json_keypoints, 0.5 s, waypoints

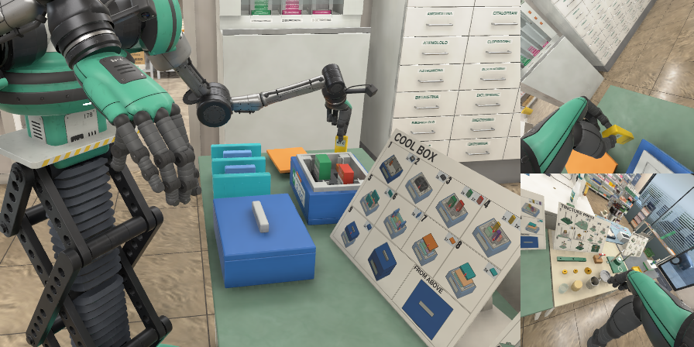R 529 -250 400, 1 0 -100, 100 0 1, 96, tips 15 -12 123, 21 106 124, 4 106 125, -13 107 122, -28 104 102. L 313 684 128, 1 0 -100, 26 -97 0, 3, tips 15 -33 124, 16 -57 125, 6 -44 72, -10 -40 64, -21 -39 57. Base. Camera 922 -587 630, -53 74 -41, 81 59 1
{"right": {"points": [528.4, -249.5, 520.4, 471.1, -249.5, 400.0, 587.1, -249.5, 400.7], "thumb": [15.0, -12.0, 123.1], "index": [21.1, 105.7, 124.2], "middle": [4.0, 106.2, 125.3], "ring": [-12.5, 106.7, 121.6], "little": [-28.2, 104.4, 102.2]}, "left": {"points": [311.7, 683.4, 248.4, 315.5, 672.5, 128.4, 309.5, 694.6, 128.4], "thumb": [14.9, -32.6, 124.0], "index": [16.3, -57.3, 124.8], "middle": [5.9, -43.7, 71.5], "ring": [-9.7, -40.1, 63.5], "little": [-21.0, -39.1, 57.3]}, "base": [0.0, 0.0, 0.000]}

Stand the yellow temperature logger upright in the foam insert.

{"right": {"points": [529.0, -249.8, 520.4, 471.0, -249.9, 400.4, 587.0, -249.9, 400.4]}, "left": {"points": [326.3, 656.9, 353.8, 331.1, 638.1, 234.9, 332.3, 658.0, 233.5], "thumb": [18.9, -61.6, 112.0], "index": [20.9, -31.5, 111.7], "middle": [6.0, -43.9, 65.9], "ring": [-9.6, -40.0, 57.8], "little": [-20.6, -40.0, 52.8]}, "base": [0.0, 0.2, -0.001]}
